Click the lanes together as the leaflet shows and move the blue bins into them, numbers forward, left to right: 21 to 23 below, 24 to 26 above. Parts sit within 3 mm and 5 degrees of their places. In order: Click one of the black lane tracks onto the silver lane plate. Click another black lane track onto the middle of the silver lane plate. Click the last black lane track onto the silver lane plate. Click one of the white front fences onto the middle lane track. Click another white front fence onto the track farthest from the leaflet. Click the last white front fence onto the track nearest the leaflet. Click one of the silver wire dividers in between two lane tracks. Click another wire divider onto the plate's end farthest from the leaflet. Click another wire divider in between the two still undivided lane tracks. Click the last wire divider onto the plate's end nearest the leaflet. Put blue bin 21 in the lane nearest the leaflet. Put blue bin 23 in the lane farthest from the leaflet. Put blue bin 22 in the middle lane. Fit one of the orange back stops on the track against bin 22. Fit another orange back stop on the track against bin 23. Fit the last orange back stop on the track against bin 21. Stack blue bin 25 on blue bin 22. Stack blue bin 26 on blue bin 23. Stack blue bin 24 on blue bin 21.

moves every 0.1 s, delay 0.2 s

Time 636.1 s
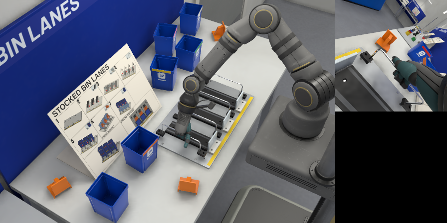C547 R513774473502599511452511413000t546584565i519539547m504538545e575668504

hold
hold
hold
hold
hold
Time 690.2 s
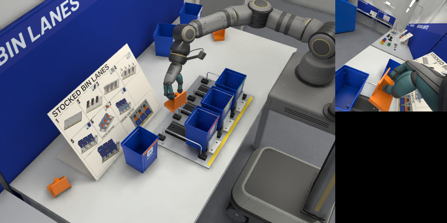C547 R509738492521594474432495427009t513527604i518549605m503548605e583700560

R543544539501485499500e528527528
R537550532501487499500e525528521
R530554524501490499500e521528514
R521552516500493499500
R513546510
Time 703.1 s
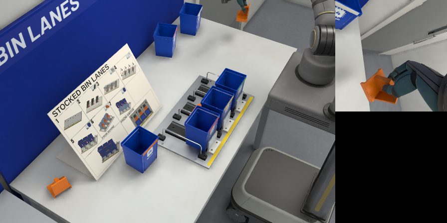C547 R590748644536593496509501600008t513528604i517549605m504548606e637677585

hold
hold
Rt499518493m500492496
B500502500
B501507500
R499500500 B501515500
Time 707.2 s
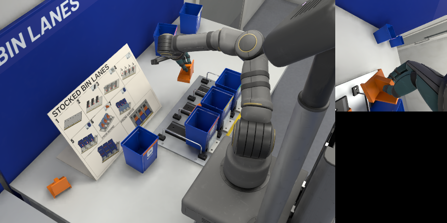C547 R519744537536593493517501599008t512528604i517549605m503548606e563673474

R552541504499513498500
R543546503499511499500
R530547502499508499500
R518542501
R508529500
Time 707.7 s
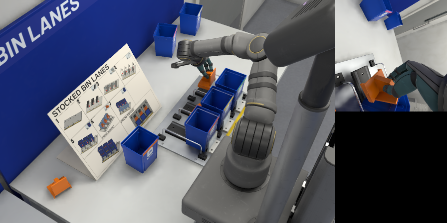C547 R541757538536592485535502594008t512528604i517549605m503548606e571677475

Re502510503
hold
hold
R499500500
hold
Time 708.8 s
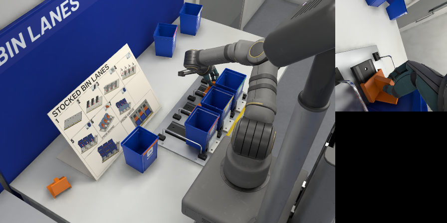C547 R546769539532593481540505592008t512528604i517549605m503548606e573683477

R499503499
R498501498
R498501496502500499500
R497502495506501496500
R497504495509500495500
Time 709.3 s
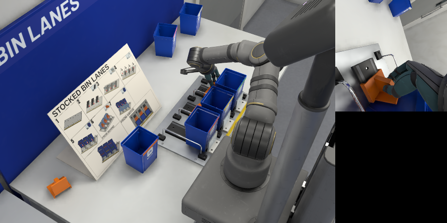C547 R547771539528593476540512591008t512528604i517549605m503548606e574684477

R497505496509500495500
R498505498507500496500
R499505499
R499504499
hold
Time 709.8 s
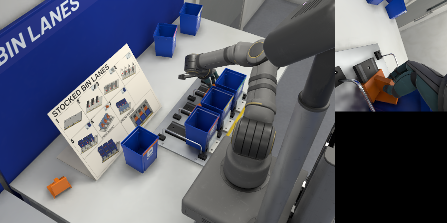C547 R546772538533593484541501591008t512528604i516549605m503548606e572684478

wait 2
Rt499509497i500494498m500496498
Rt500499500i500499500m500499500
Ri500501500m500501500
Rt500499500i500502500m500502500
Rt500498500i500502500m500502500
Rt500497500i500503500m500503500
Rt500491500i500509500m500511499
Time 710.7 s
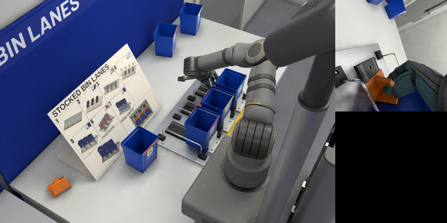C547 R546773537534593485541499591012t512526604i516551605m503550606e572684478

Ri501509500m501511499
hold
Rt501498500
hold
hold
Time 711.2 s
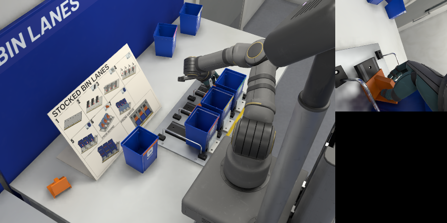C547 R546773537534593485541499591031t512517604i517561605m504561605e572684478

R499491500
R498476500e505488495
R493460495500498501500e507477490
R483449486501496501500e506468485
R470448475502493502500e501464483
R457453464502490502500e496465483
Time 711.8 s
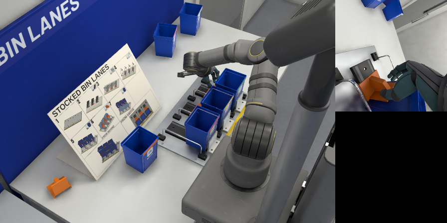C547 R545766537533593486540499591032t513517604i517561605m504562605e573681477

R448461457502488503500e492470485
R443469452502486503500e488475487
R441475450503486504500e484480490
R440478450503485504500e481484492
R439480450503485504500e479487494
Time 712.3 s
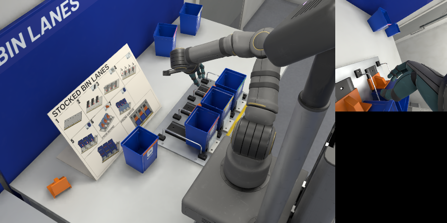C547 R527749522531595494526497596032t513517604i517561605m504562605e571668470

R439481450502485504500e476490495
R439483449502485505500e473493496
R439484449502486505500e471495497
R439485449502486505500e468497498
R439486449501485505500e465499498
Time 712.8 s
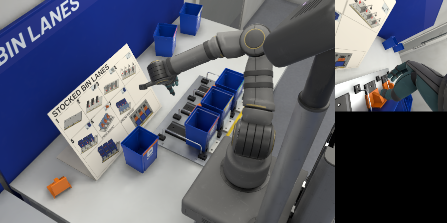C547 R503741503526597504506494600032t513517604i517561605m504562605e563662468

R439488449501485505500e462502498
R439490449501485505500e460504496
R439492449501485505500e457506494
R438494449501485506500e456508492
R438495449501485506500e455510490
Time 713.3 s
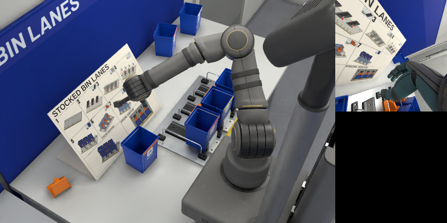C547 R478736483518598511487491599032t513517604i517561605m504562605e548662467

R439497449501485506500e454512488
R439498449500485506500e454514485
R439500449500484506500e455515482
R439502449500484506500e455517479
R439503449500484506500e456519476
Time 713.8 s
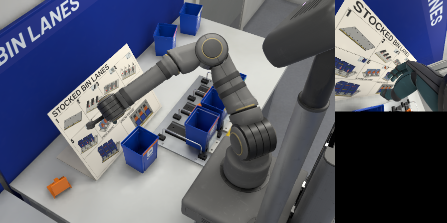C547 R452735463508599515468488594032t513517604i517561605m504562605e530666463

R439506450500485506500e457522473
R439509450499485506500e460524471
R440516452499485506500e461528468
R442524453499485506500e463532467
R448535459499487505500
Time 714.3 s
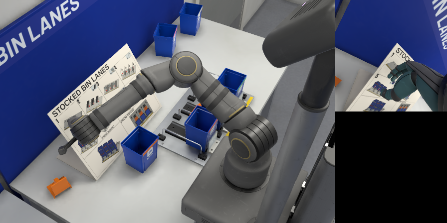C547 R427737443498599515450486585032t513517604i517561605m504562605e512674453

R457546465499489505500
R469552475499492504500
R481552485500494503500
R490542493
R496526499
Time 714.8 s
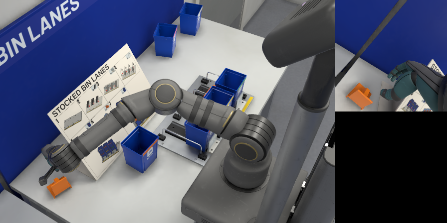C547 R409752428490599513438483577032t513517604i517561605m504562605e499688440

hold
R500503502
hold
hold
hold
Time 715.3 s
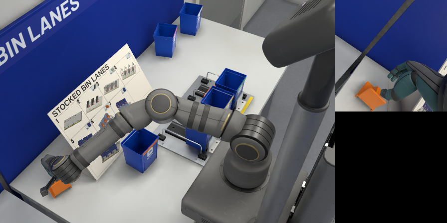C547 R407761426489598514437482575032t513517604i517561605m504562605e496694437

hold
R501499501
hold
R501499502
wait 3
R501509501500501500500t500497500i500503500m500502500e500508501
R502520501t500491500i500509500m500508500
R502531501t500487500i500513500m500512500
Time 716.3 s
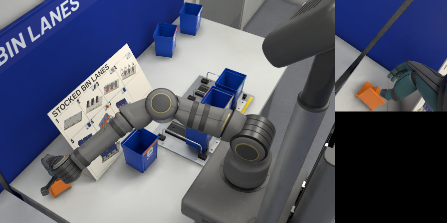C547 R407761427489598514436482575032t513517604i517561605m504562605e497694438

R501535500
R501533500
R501528500
R501517501m500501500
R501509501
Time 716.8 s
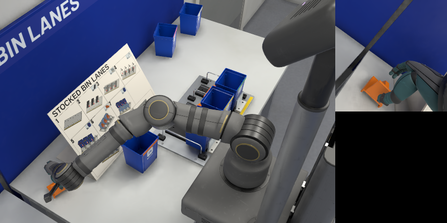C547 R407772427489598514437483576056t513505604i518574605m504573605e495700436

hold
hold
hold
Rt500504500i500497500m500497500
Rt500509500i500491500m500492500
Rt500513500i500487500m500488500
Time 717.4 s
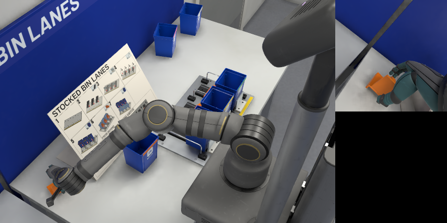C547 R407776427489598514437482576058t513504604i518574605m504574605e495702435

Rt500512500i500488500m500488500
Rt500511500i500490500m500489500
Rt500503500i500497500m500499500
Rt501510498i500494499m500499499
Rt501518495i500490497m500497498
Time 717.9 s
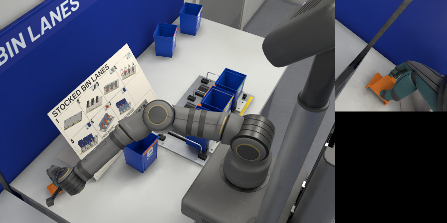C547 R407776427489598514437482576033t513516605i518561606m504561606e495702435

R500499500t501519495i500489497m500495498
R500493500t501520495i500485496m500492498
R500485500m500491498
R501476501t502519495
R501472501i499486497e503486507
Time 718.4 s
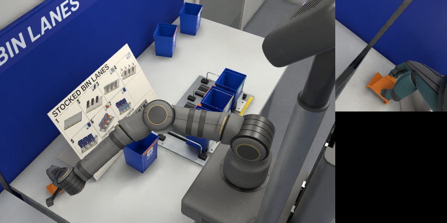C547 R407776427489598514437482576031t512518604i518561605m503562605e495702435

R501477501e503489506
Re502495504
Rt502514497i499490498m500495499
hold
R500499501
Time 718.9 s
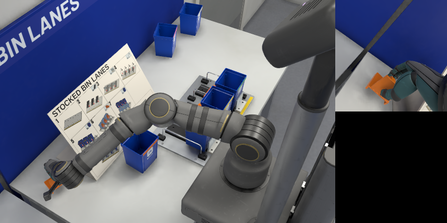C547 R407768427489598514437482576031t512518604i518561605m503561605e496698437

hold
R507499497500501500500
R519498490500501501500
R532498482500502501500
R543500476500503501500e505485509
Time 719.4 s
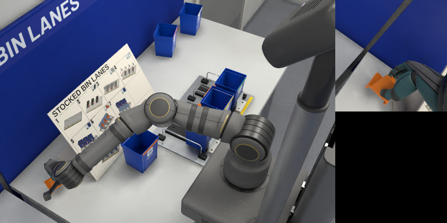C547 R408767426489598514437482576031t513517604i518561605m503561605e496698437

R543507476t501516496i499489497e504492508
R535517481500503500500t501518495i499487496m501494498
R523520488t501520495i499486496m501493498
R512516494
Rt502520495
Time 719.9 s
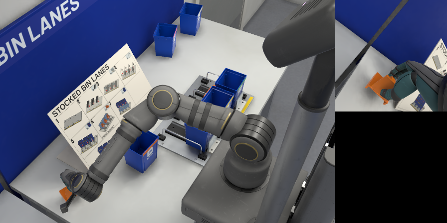C547 R422770418488598514440481578031t513517604i518560605m503561605e498693440

hold
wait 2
R501503501500499499500
R501506501501499498500
R501508501
R500507501
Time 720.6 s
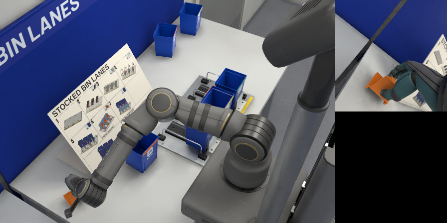C547 R424773417489598514441482578031t513517604i518560605m503561605e497695440

hold
hold
hold
hold
Rt501516497i499490498m500495499
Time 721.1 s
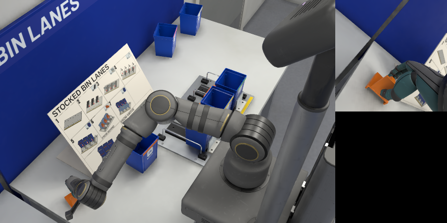C547 R424776417490598515440482578031t513517604i518560605m503561605e497696439

Rt500505499i500497499m500498499
Rt500499500i500501500m500501500
Rt500499500i500501500m500501500
Rt500498500i500502500m500502500
Rt500498500i500502500m500503500
Rt500495500i500506500m500506500
Rt500490500i500511500m500511500
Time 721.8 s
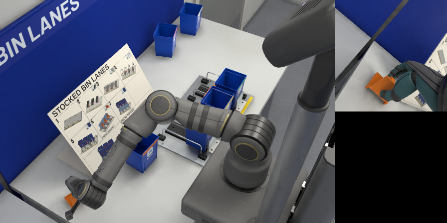C547 R424776417490598515440482578035t513515605i518562605m503562605e497696439

Rt500490500i500510500m500510500
Rt500493500i500507500
hold
hold
R501497501
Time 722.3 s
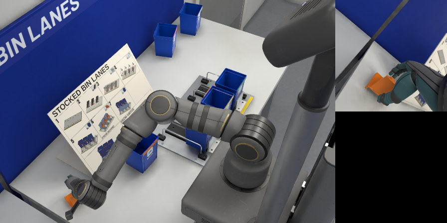C547 R424776417490598515440482578056t512505605i518573605m503574605e497696439

R500484501499499500500
R500470501499497500500
R497461503498488500500
R495461506496478500500e520471530
R493467508495469500500e525475537
R492474509494464499500
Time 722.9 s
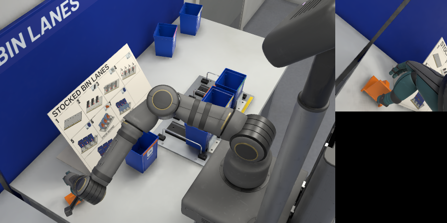C547 R424769417489598514437483576058t512504605i518574605m503575605e498692441

R491479509494462499500
R491482508494462498500
R491483508494462498500
R491483509494462497500e520498523
R489482509494461497500e516506520
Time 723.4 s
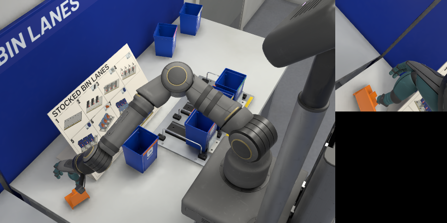C547 R421759419488599501409488540058t512504605i518574605m503575605e508683455

R488482509494461496500e511519519
R487481509495462497500e504532516
R487482509495462496500e497543510
R488483508496462496500e487546499
R489486507496462495500
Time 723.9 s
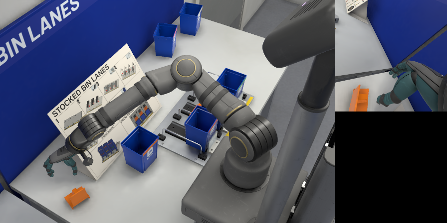C547 R417752422496599490401495490058t512504605i518574605m503575605e514686462

R491498506497464496500
R493510505498470496500
R497513503499479498500
R499509501
hold
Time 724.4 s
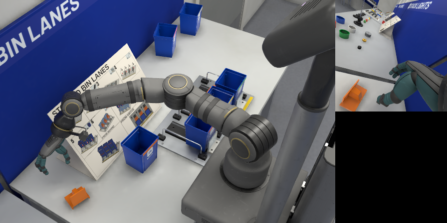C547 R413749425509599486417500444058t512504605i518574605m503575605e507702458

R500500500500499500500
hold
hold
hold
B496500500
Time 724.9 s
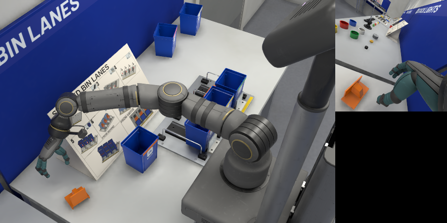C547 R413751425511598486423500436058t512504605i518574605m503575605e504704454

B484499500
B470498500
B464497500
R503498500 B471497500
B486499500
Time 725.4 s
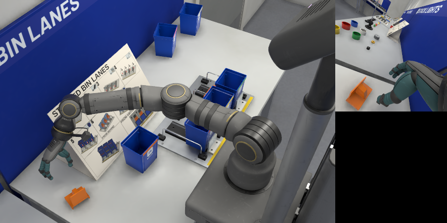C547 R417751422512598486423500436058t512504605i518574605m503575605e509704451

hold
hold
hold
hold
hold
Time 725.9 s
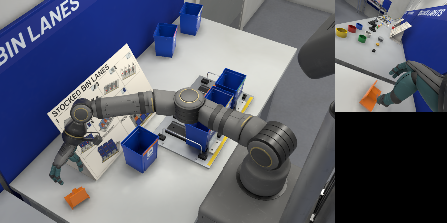C547 R424751419511598487423500436058t512504605i518574605m503575605e516704448

hold
Rt500503500i500496500m500497500
Rt500509500i500491500m500491500
Rt500512500i500488500m500488500
Rt500511500i500495500m500490500
Rt500504500i500495500m500495500
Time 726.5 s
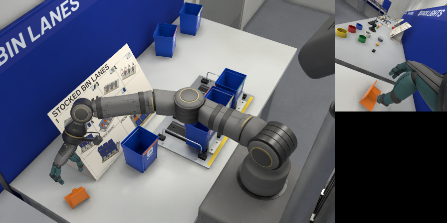C547 R425751419511598487423500436052t512506605i518571605m503572605e516704448

Rt500503500m500498500
Ri500497500m500499500
Rt501509498i500493499m500496499
R501502500t500502500i500498500m500499500
R501511499t500499500i500501500
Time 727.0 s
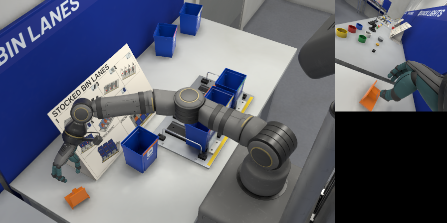C547 R425751419511598487423500436034t512516605i518562605m503562605e516704448

R501523498t500497501
R500535497500499500500m500501500
R500543496
R500544497
R501542499
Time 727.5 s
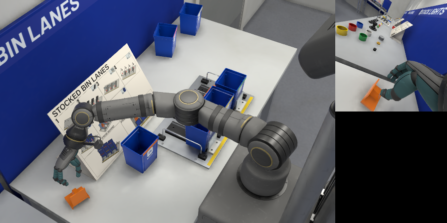C547 R425757418511598487423500436031t513517605i518562605m503561605e516706447

R501535500
R501527501
R500517500
hold
hold
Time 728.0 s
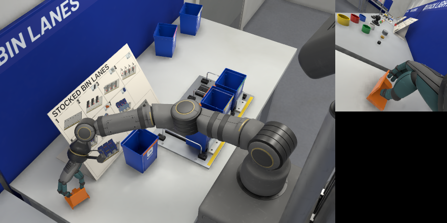C547 R425773417512598487424500436032t513517605i518562605m503562605e515714444

R501500501
hold
hold
Rt500502500
Rt500506500i500495500m500495500
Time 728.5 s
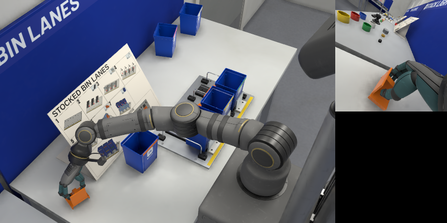C547 R425775417511598487423500436032t513517605i518562605m503562605e514715444

hold
Rt500506500
Rt500505500i500495500m500495500
Rt500505500i500495500m500495500
Rt500505500i500495500m500495500
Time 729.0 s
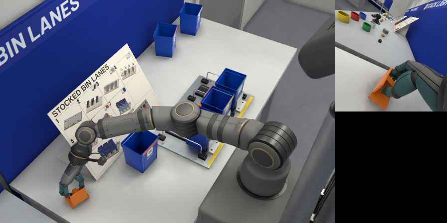C547 R425775417511598487423500436021t513523605i518557605m503557605e515715444

Rt500505500i500495500m500495500
Rt500505500i500495500m500495500
Rt500502499i500499500m500499500
Rt500510497i500495498m500498499
Rt501517493i499491496m501496497
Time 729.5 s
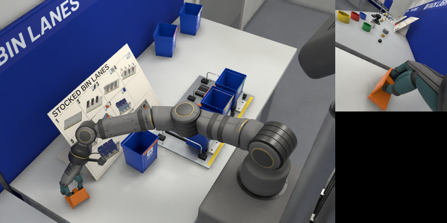C547 R425775417511598487423500436011t513528605i518551606m503551606e515715444

Rt502520492i499488495m501494497
R500495500t502520492
R500488500i500488495m500493497
R500480500
R501473501e502490507
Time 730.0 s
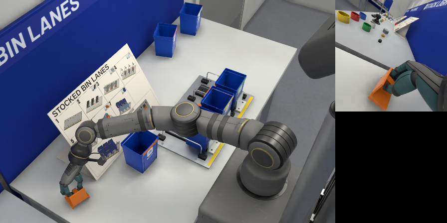C547 R425775417511598487423500436009t513530604i517551605m504552605e515715444

R501475501
R501482501
hold
hold
hold
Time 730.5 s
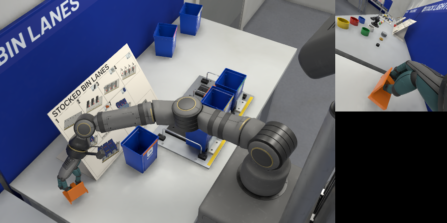C547 R425766417511598487423500436009t513530604i518551605m504551605e515711446

R500497500
R502485502
R505470504500499500500
R513454510
R522446517500498500500
R532446525500497500500e530477535
